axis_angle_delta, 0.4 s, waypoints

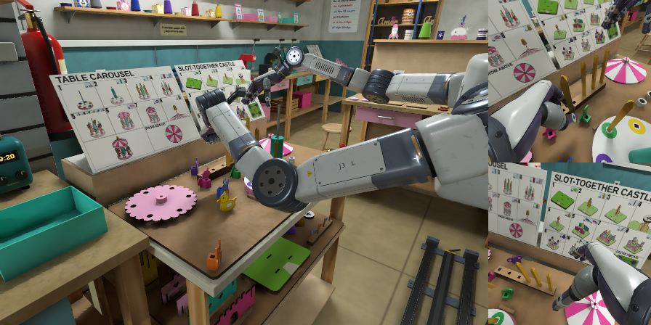R 782 -176 242, 0 47 -88, 100 0 0, 96, tips 15 -12 123, 21 106 124, 4 106 125, -13 107 122, -28 104 102. L 718 71 145, -14 -44 -89, -95 31 -1, 0, tips 15 -36 125, 17 -56 126, 7 -44 67, -10 -40 59, -21 -40 54. Base. Camera 106 754 471, 57 -72 -39, -78 -62 0

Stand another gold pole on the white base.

right position: 0.0 0.0 0.0; thumb: 0.0 0.0 0.0; index: 0.0 0.0 0.0; middle: 0.0 0.0 0.0; ring: 0.0 0.0 0.0; little: 0.0 0.0 0.0
left position: -9.6 0.2 -1.1; rotation: -0.01 0.04 -1.00 12.0; gripper: 0.0; thumb: 0.1 -1.1 -0.3; index: 0.1 1.0 -0.4; middle: 0.0 -0.1 -0.3; ring: 0.0 -0.1 -0.2; little: 0.0 -0.1 -0.2
base: 0.0 0.0 0.0
